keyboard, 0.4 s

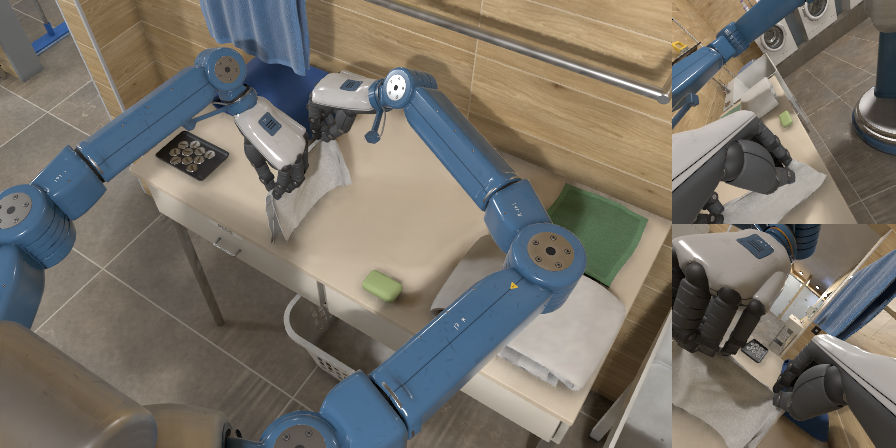R -96 994 1044, -30 94 19, -80 -35 49, 0, tips 21 57 177, 30 75 179, 6 72 176, -18 70 173, -39 73 155. L -195 994 886, -9 99 5, -85 -10 52, 0, tips 21 -56 178, 29 -76 179, 6 -73 179, -18 -70 173, -39 -73 155. Camera 2051, -5 79 62, 100 7 0

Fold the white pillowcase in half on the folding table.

R> d16 f16 s11 j1 L> d16 f16 s8 i2 j3
